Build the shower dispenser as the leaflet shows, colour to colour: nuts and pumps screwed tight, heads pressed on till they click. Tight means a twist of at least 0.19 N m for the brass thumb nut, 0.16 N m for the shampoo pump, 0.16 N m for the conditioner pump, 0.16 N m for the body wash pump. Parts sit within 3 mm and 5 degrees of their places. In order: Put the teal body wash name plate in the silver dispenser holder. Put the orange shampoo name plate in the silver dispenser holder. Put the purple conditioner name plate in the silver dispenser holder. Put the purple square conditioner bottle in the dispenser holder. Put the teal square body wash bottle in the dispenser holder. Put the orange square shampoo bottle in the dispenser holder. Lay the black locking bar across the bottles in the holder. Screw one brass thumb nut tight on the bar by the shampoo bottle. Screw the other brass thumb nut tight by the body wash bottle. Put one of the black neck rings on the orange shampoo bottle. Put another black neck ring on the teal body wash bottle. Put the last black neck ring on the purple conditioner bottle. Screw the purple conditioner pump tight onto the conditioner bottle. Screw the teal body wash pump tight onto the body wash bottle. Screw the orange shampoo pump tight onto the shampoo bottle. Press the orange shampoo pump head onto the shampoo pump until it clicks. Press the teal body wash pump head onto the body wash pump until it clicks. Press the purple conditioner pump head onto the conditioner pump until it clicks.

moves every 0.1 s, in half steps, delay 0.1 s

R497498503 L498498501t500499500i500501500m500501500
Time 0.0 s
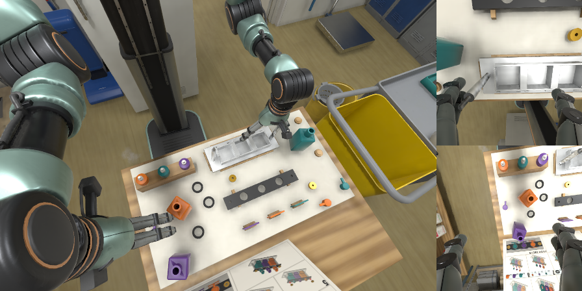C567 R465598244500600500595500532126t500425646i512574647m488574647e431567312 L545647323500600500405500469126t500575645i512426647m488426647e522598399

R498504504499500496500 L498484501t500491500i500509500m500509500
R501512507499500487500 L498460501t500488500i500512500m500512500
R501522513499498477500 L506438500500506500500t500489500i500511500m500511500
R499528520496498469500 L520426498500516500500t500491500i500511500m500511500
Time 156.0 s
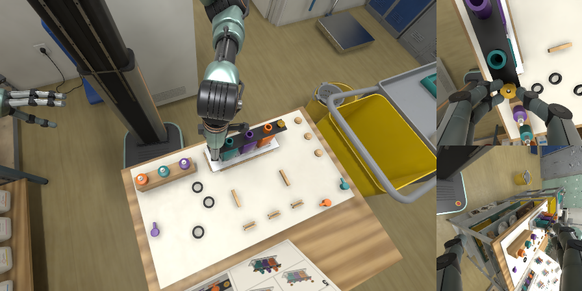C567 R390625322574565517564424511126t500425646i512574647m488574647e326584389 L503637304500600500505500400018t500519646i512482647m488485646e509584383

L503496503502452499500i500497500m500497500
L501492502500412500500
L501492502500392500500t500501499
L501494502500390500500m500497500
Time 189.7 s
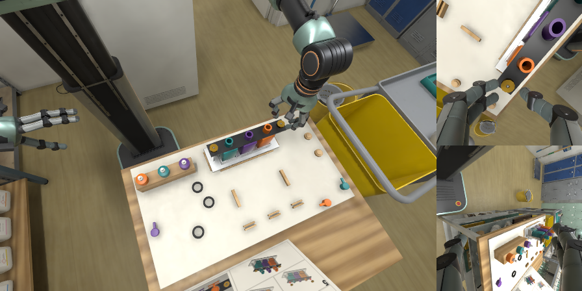C567 R402625308567565536559424528126t500425646i512574647m488574647e322584355 L557631327500600500416500555031t500524646i512476647m488477646e523561398

hold
L500514500500502500500
L500530500
L498532501
L498526501
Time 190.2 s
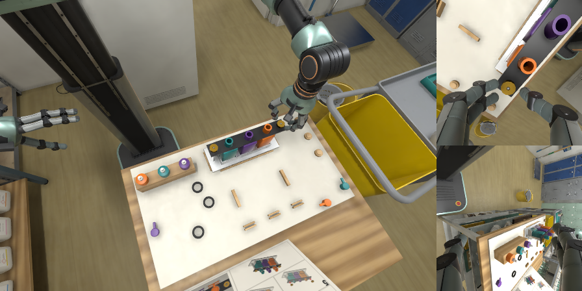C567 R402625308567565536559424528126t500425646i512574647m488574647e322584355 L557636327500600500417500556031t500524646i512476647m488477646e520565396

L497514500
hold
hold
Lt500496500i500505500m500504500
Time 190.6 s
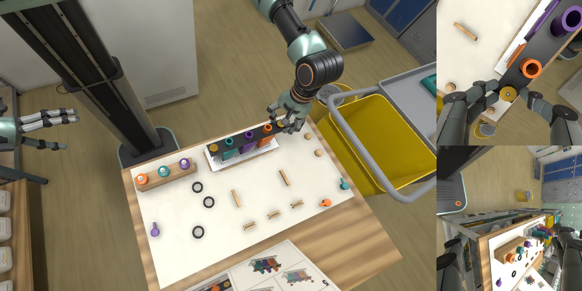C567 R402625308567565536559424528126t500425646i512574647m488574647e322584355 L557638327500600500417500556031t500524646i512476647m488477646e519567396

Lt500495500i500506500m500505500
Lt500495500
L500498500500498500500t500495500i500501499m500505500
Lt500495500m500505500
L498498501500506500500t500499500
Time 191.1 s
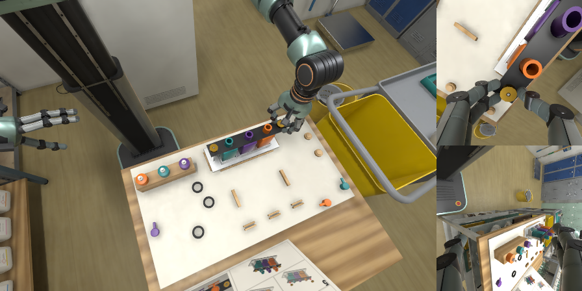C567 R402625308567565536559424528126t500425646i512574647m488574647e322584355 L557638327500600500417500555022t500520646i512479647m488482647e519567396

L498498501499546498500t500490496i500509497m500506497
L498498501499588498500t500483493i500515496m500512495
L498498501500608500500t500488495i500510498m500508497
L500496500500606500500t500488495m500509497
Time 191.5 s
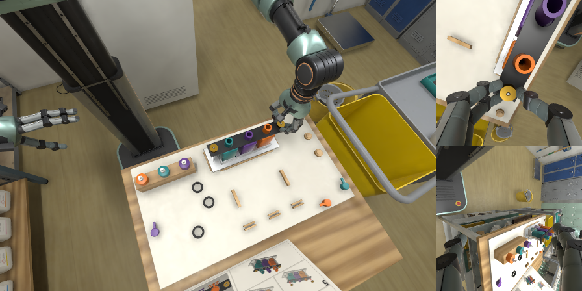C567 R402625308567565536559424528126t500425646i512574647m488574647e322584355 L557638327500600500447500585016t500517645i512484645m488483646e520567396

L496496498500566500500t500486494i500510497m500509497
L496498498500526500500t500484493i500513495m500510496
Lt500482492i500515494m500512495
Lt500480491i500516494m500513495
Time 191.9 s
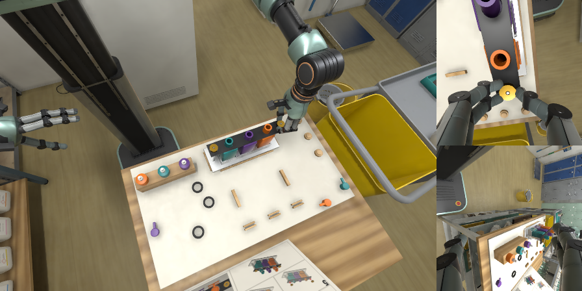C567 R402625308567565536559424528126t500425646i512574647m488574647e322584354 L558638328500600500485500599016t500517645i512483646m488485646e520566396

L496496498500504500500t500479489i500517493m500514494
L496496498500522500500
L496496498500540500500
L495496497500532500500t500479490i500518493
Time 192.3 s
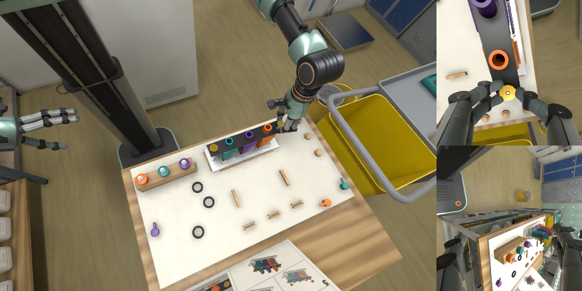C567 R402625308567565536559424528126t500425646i512574647m488574647e322584355 L558638328500600500495500600015t500516644i512483646m488486645e520566396

Lt500478490i500520492m500514495
Lt500478489m500513495
Li500521491
Lt500483492i500516494m500509496
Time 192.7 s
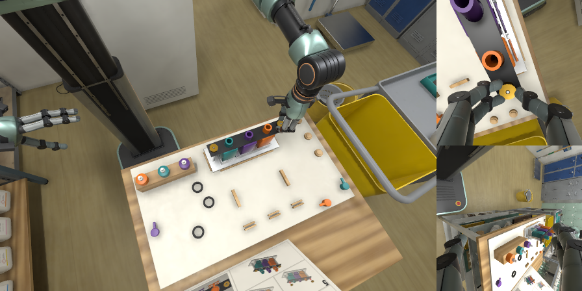C567 R402625308567565536559424528126t500425646i512574647m488574647e322584354 L558638328500600500505500600016t500517645i512482646m488487645e520567396

Lt500494498i500505498m500503499
Lt500501500i500499500m500499500
Lt500502500i500498500m500498500
Lt500503500i500497500m500496500
Lt500503500i500496500m500496500
Li500498500
Lt500501499i500499500
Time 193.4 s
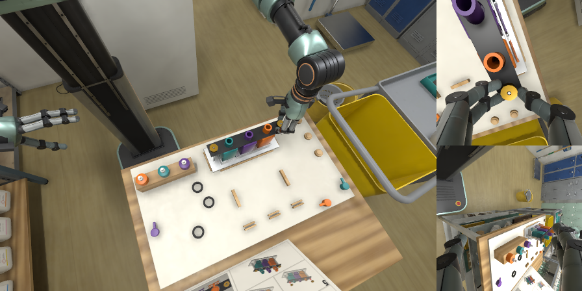C567 R402625308567565536559424528126t500425646i512574647m488574647e322584355 L557638327500600500505500600024t500521645i512479646m488482645e520567396

hold
Lt500501500m500498500
L498494501i500499501m500497501
L498480501t500502501i500499500m500496501
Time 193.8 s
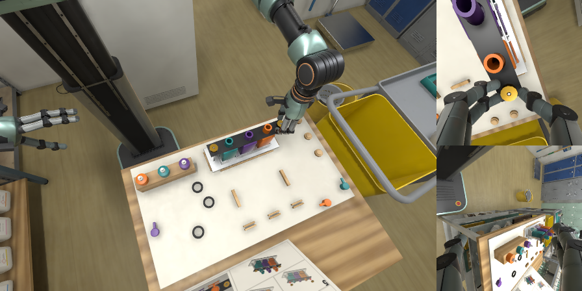C567 R402625308567565536559424528126t500425646i512574647m488574647e322584355 L557638327500600500505500600025t500522644i512478646m488482645e520567396

L497466500
L497464500
L498470501
L498482501m500499500
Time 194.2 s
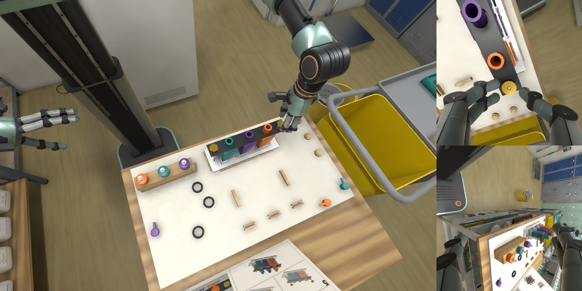C567 R402625308567565536559424528126t500425646i512574647m488574647e322584355 L557632327500600500505500600029t500524645i512478646m488478646e523561398

L496492501
hold
hold
Li500499500
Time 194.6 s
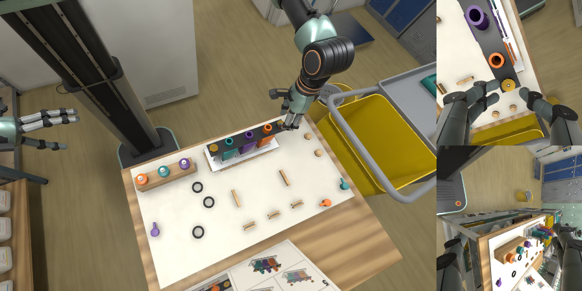C567 R402625308567565536559424528126t500425646i512574647m488574647e322584355 L557631327500600500505500600029t500524645i512477646m488477646e523560398

Lt500508503i500492503m500492503
Lt500522505i500476505m500476505
Lt500538503i500464503m500464503
Lt500541499i500457498m500457498
Lt500530496m500468495
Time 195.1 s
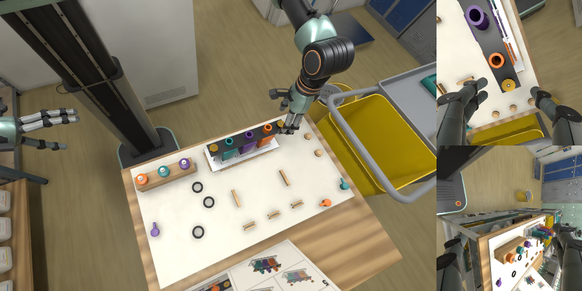C567 R402625308567565536559424528126t500425646i512574647m488574647e322584355 L557631327500600500505500600081t500550650i512452651m488451651e523560398

Li500481496
Lt500510497
hold
Lt500503499m500499500
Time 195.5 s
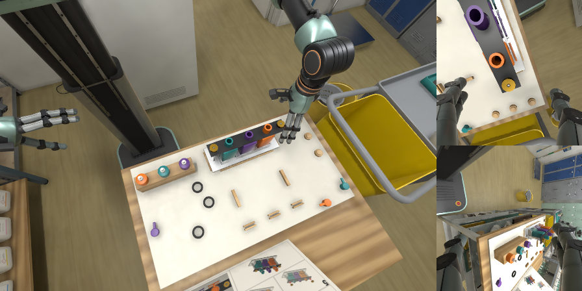C567 R402625308567565536559424528126t500425646i512574647m488574647e322584355 L557631327500600500505500600126t500575646i512426647m488427646e523560398

L497494497t500495500i500504500m500505500
L491482487t500487500i500512499m500513500
L482474473t500488500i500511500
L468484448t500490499i500510499m500511499
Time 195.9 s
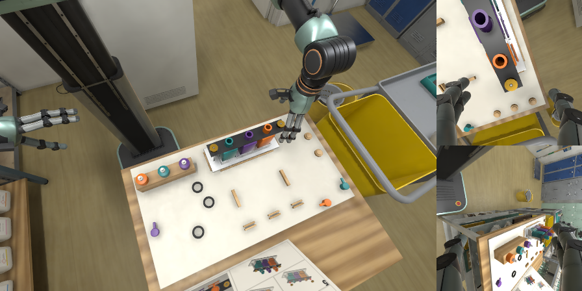C567 R402625308567565536559424528126t500425646i512574647m488574647e322584355 L556628325500600500505500600111t500565646i512436647m488437647e523561397

L455500425t500493500i500511500m500511500
L447512413t500494500i500511500m500512500
L446518412t500494500i500512500m500513500
L444522416t500494500i500511499m500512497
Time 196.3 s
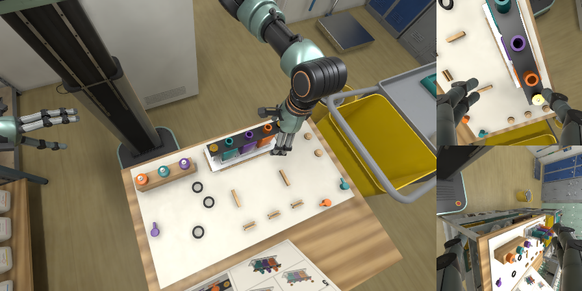C567 R402625308567565536559424528126t500425646i512574647m488574647e322584355 L546630308500600500505500600091t500557646i512448647m488450647e512581379

L441526418t500493500i500511495m500512492
L438532427499500498500t500492500i500512490m500513486
L435536432t500491499i500513485m500508489
L433540436t500491495i500505493
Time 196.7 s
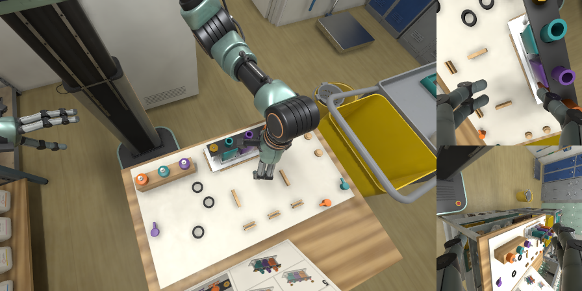C567 R402625308567565536559424528126t500425646i512574647m488574647e322584355 L533637291500600500505500600066t500549646i512464638m488466635e497591361

L431542440t500490492i500504493m500502496
L428546446t500490489
L425550449t500494493
L426552453t500497494
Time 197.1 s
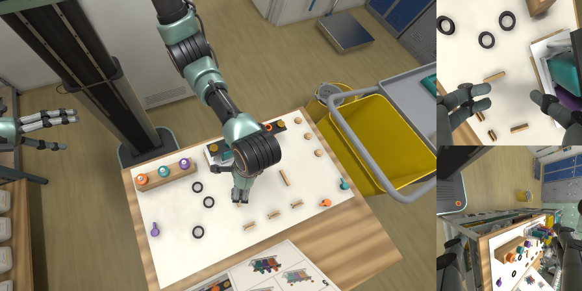C567 R402625308567565536559424528126t500425646i512574647m488574647e322584355 L517648279500600500505500600051t500536635i512468631m488468631e481595349

L426552456t500498496
L430554457t500497497
L440552462t500498501i500502499m500502499
L456546475t500500501i500500499m500499500
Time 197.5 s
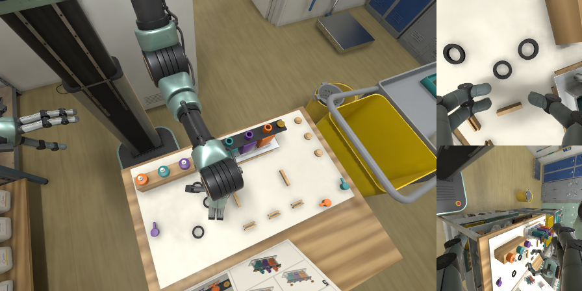C567 R402625308567565536559424528126t500425646i512574647m488574647e322584355 L503660269500600500505500600048t500534632i512468631m488468631e469595341

L475534487t500500498m500499500
L490518495t500499497i500499500m500499500
hold
hold
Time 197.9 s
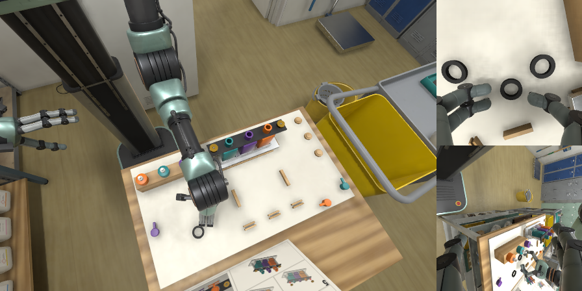C567 R402625308567565536559424528126t500425646i512574647m488574647e322584355 L500665267500600500505500600048t500533630i512468630m488468630e467595339

hold
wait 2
L500498503
L501498504
hold
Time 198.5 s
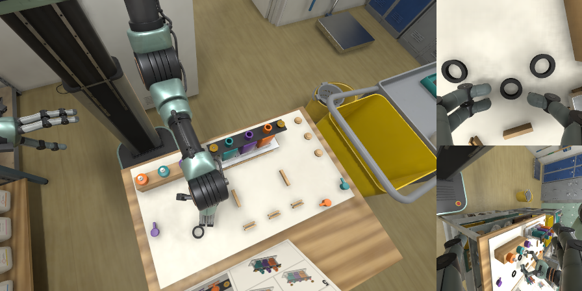C567 R402625308567565536559424528126t500425646i512574647m488574647e322584355 L500665267500600500505500600048t500533630i512468630m488468630e467595340

hold
hold
L500514503500498500500
L501528504
L501528504
